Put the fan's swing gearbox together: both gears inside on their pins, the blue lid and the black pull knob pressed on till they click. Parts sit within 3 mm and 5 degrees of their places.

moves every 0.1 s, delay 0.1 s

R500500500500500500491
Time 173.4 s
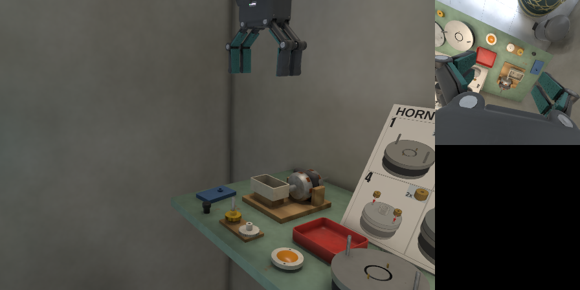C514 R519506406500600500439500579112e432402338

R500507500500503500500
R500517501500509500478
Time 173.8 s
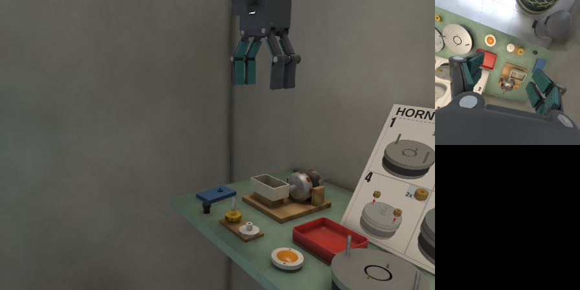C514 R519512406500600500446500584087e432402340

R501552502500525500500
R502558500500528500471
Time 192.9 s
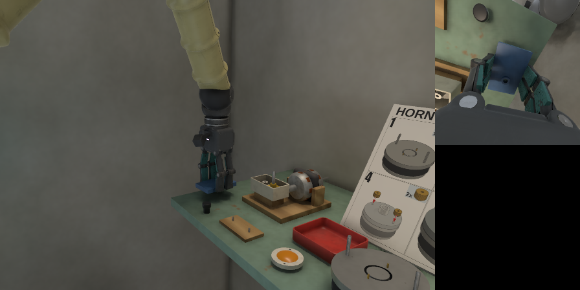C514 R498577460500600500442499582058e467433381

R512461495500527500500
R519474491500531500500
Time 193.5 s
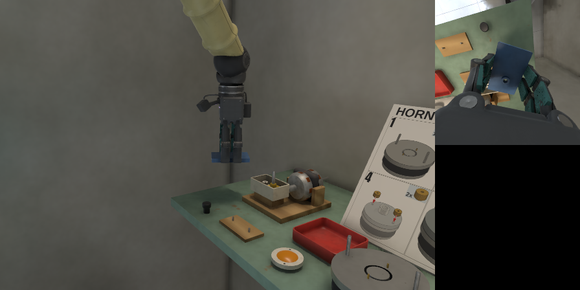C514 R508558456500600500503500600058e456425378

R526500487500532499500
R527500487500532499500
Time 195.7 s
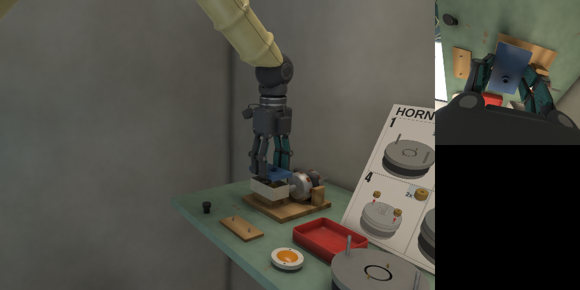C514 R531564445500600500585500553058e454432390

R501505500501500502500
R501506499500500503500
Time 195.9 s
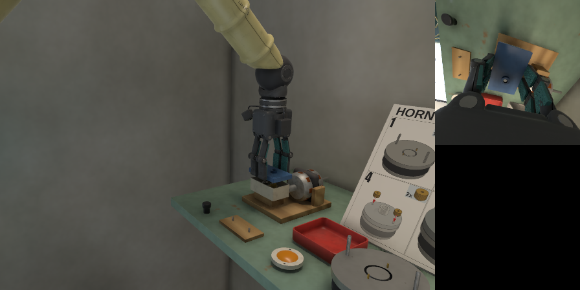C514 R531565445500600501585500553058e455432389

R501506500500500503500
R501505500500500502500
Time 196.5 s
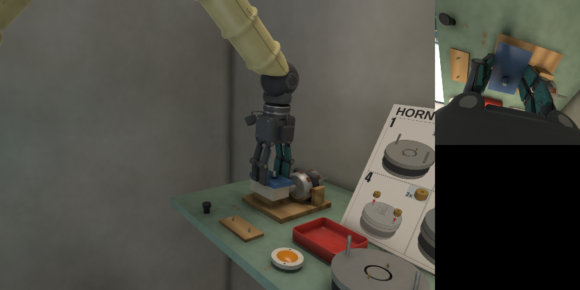C514 R532569445496600501585503553058e459434389

R498502500500500498500
R498502500500500497500
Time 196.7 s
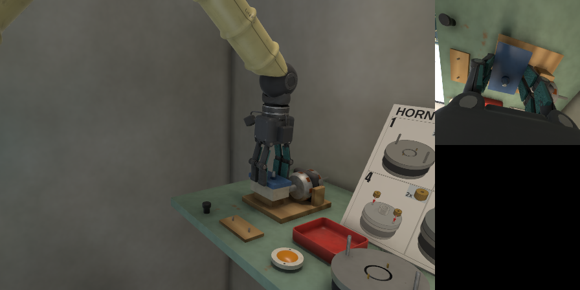C514 R531569445496600500585503553058e459434390

R498502500500500497500
R499503500500500498500
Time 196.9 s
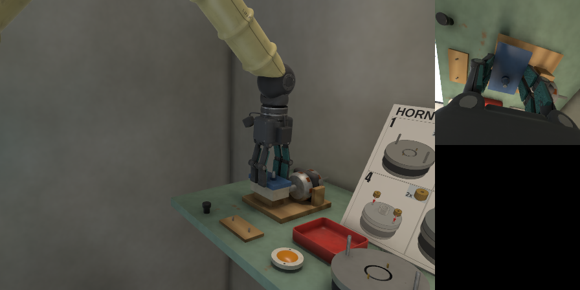C514 R531570445499600501585501553058e457434390

R500504500
R500504500
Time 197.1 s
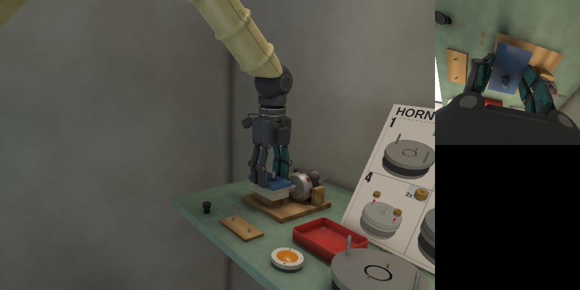C514 R531570445501600501585499553058e456434391

hold
hold
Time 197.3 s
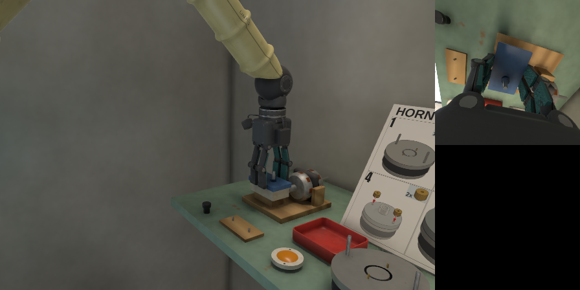C514 R531571445501600501585499553058e457434391

R500504500
R500507500
R500509500
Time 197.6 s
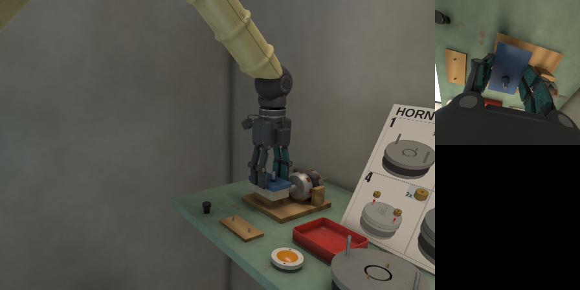C514 R531571445501600501585499553058e457435391

hold
hold
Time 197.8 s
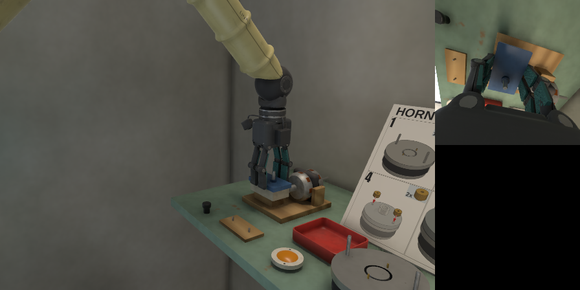C514 R531571445501600501585499553058e457435391

hold
R500502500
R500502500500500500515
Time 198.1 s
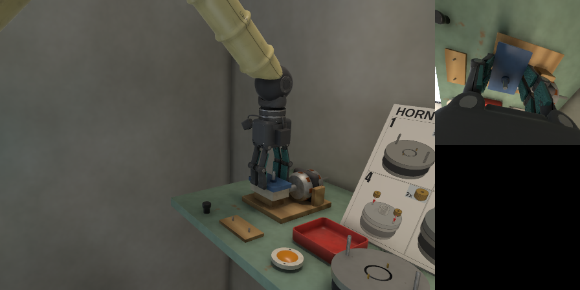C514 R531571445501600501585499553058e457435391

R500502500500500500508
R500502500
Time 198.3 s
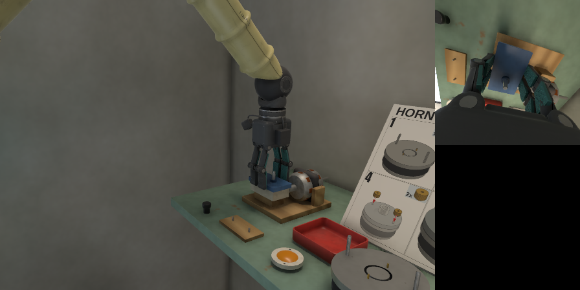C514 R531571445501600501585499553066e457435391

hold
hold
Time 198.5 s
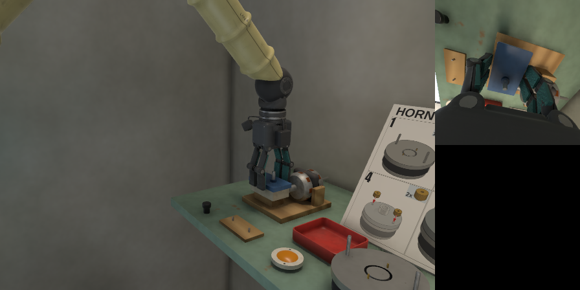C514 R531572445501600501585499553066e457435391

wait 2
R499494500
R499486500
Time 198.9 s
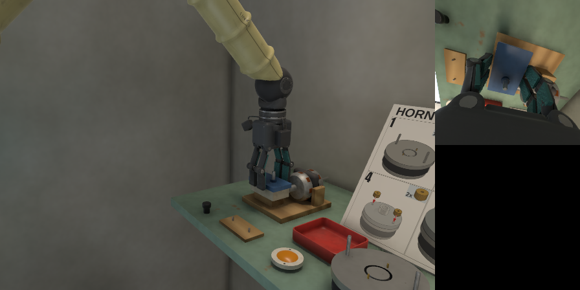C514 R531572445501600501585499553066e457435391

R499476500
R496470499500500500495
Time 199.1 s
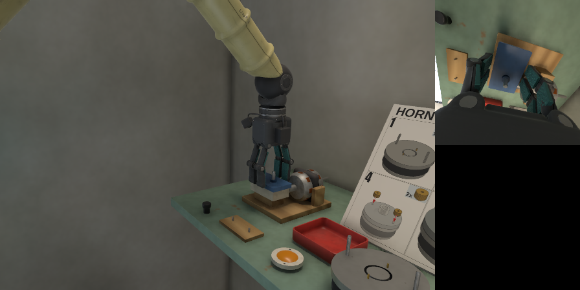C514 R531569445500600501585499553066e456434391

R482477495e489482483
R467488492499500500490e486480481
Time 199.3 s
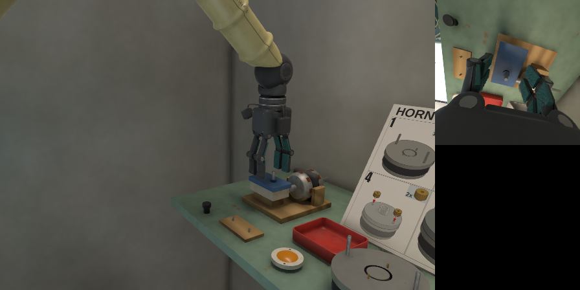C514 R531562444501600501585499553065e453431389

R453499489e480480484
R444506488499500501493e480481484
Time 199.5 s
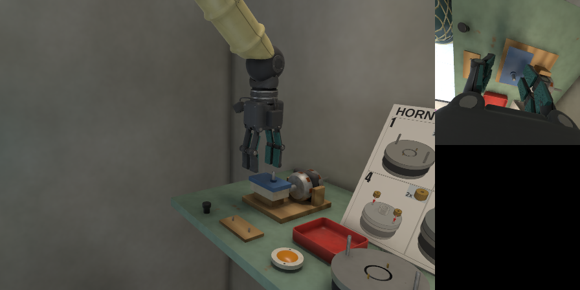C514 R524560443501600500585499553055e450426384

R440512488e477484489
R444517488e480489493
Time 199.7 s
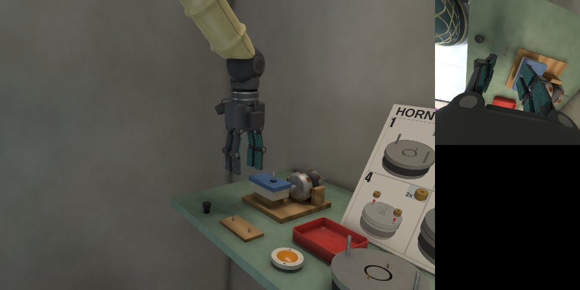C514 R511561440501600500585499553048e445422381

R458526490e493498500
R475531493e503506507
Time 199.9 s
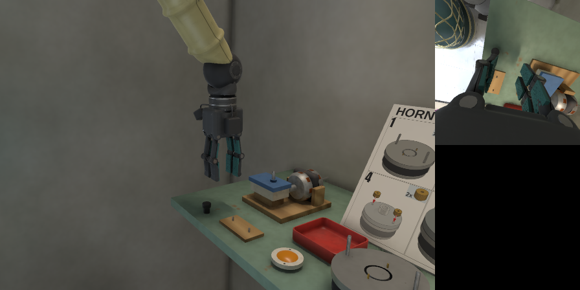C514 R499564437501600500585499553048e440419380

R489528497e508509510
R496520500500500501503
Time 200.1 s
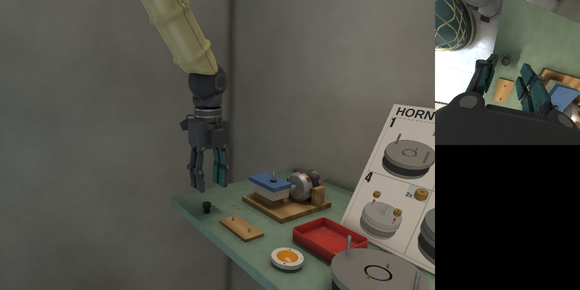C514 R493571436501600500585500553048e440420381

R499510501500500500503
R500503500500500500495
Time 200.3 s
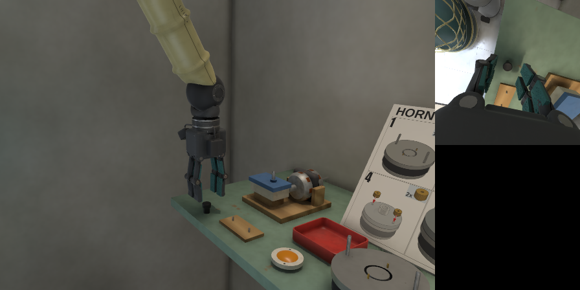C514 R492576436500600500585500553051e442422383

R500500500
hold
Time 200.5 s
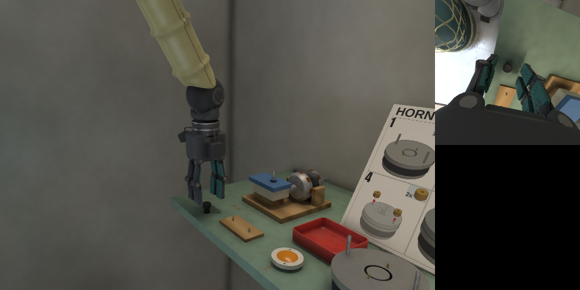C514 R492577436500600499585500553046e442423384

hold
hold
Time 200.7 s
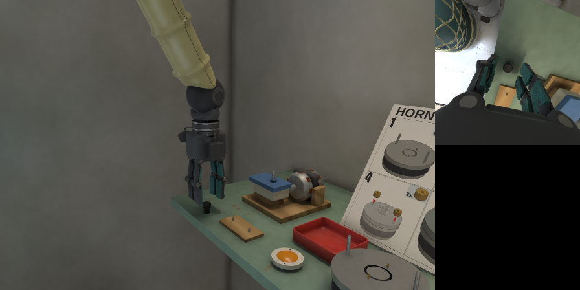C514 R492577436500600500585500553046e442423384

R500503500
R500511500
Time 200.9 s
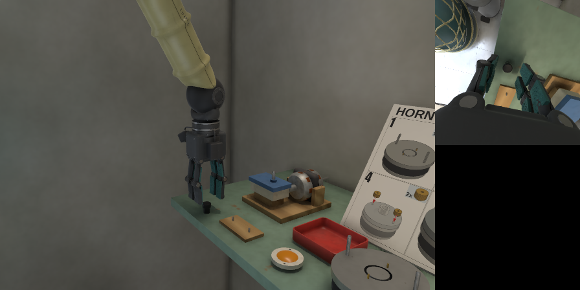C514 R492577436500600500585500553046e442423384

R500515500
R500514500
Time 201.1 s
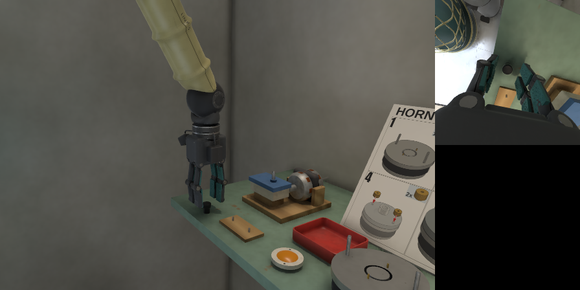C514 R492580436500600500585500553046e443424385

R500508500501500500463
R500503500
